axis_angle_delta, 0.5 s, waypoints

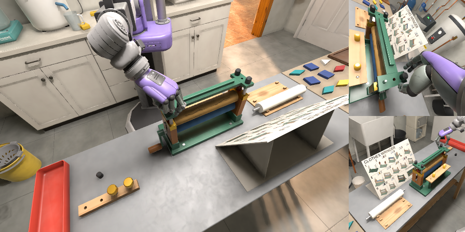R 666 206 246, 0 0 -100, 36 93 0, 41, tips 15 19 122, 24 76 123, 6 76 123, -8 31 78, -18 32 70. Base. Camera 991 240 586, -65 -4 -76, 2 100 -7

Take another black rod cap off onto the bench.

position: 0.0 -0.1 -0.2; gripper: 3.0; thumb: 0.0 0.6 0.0; index: 0.0 -0.5 0.0; middle: 0.0 -0.5 0.0; ring: 0.0 0.0 0.0; little: 0.0 0.0 0.0
base: 0.0 0.0 0.0
